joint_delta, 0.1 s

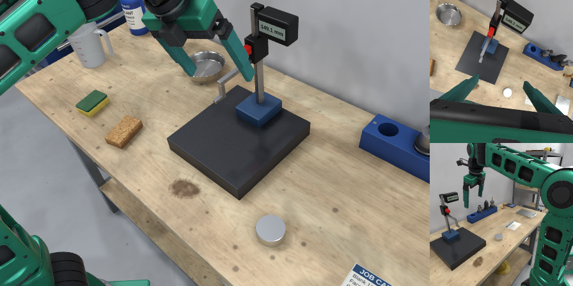R joints 64 -7 13 88 7 77 -29, 551 -441 371, 18 -32 -93, -50 -84 20, 128. Camera -60 -494 823, 68 9 -73, 0 -99 -13

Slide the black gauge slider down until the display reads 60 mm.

R458514509511496430594500
